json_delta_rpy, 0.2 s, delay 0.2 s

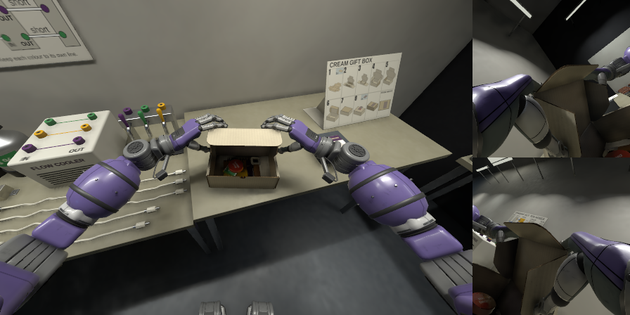R 539 -117 165, 43 72 -55, 28 47 84, 88, tips 14 -5 124, 21 99 125, 4 98 126, -12 99 122. L 543 66 164, 40 -74 -55, -26 48 -84, 89, tips 13 5 124, 21 -100 125, 4 -98 125, -13 -99 122. Base. Head 0 50. Camera 159 0 521, 64 0 -76, 0 -100 0

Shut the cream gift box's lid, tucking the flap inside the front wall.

{"right": {"grip": 0.91, "thumb": {"thumb_x": 1.4, "thumb_y": 0.5, "thumb_z": 0.7}}, "left": {"position": {"x": 0.1, "y": 0.5, "z": -0.1}, "grip": 0.92}}
